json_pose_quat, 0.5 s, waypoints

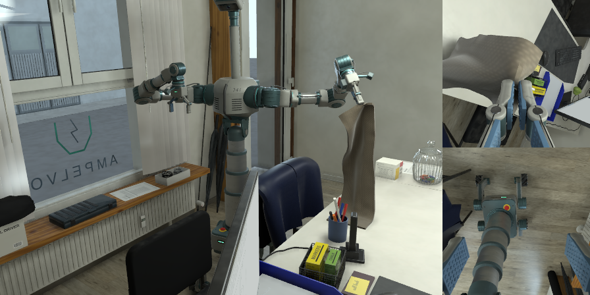R 360 -130 1174, 0 0 -100, 0 -100 0, 96. L 196 721 1244, 49 48 -73, 71 27 65, 4. Base. Camera 1949 1033 1539, -83 -48 -27, -49 87 -4
{"right": {"position": [0.360, -0.130, 1.174], "rotation": [0.000, 1.000, 0.000, 0.000], "gripper": 0.096}, "left": {"position": [0.196, 0.721, 1.244], "rotation": [0.089, 0.487, 0.792, 0.358], "gripper": 0.004}, "base": [0.000, 0.000, 0.000]}

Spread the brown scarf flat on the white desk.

{"right": {"position": [0.361, -0.130, 1.174]}, "left": {"position": [0.114, 0.733, 1.187], "rotation": [0.072, 0.526, 0.787, 0.316], "gripper": 0.007}}
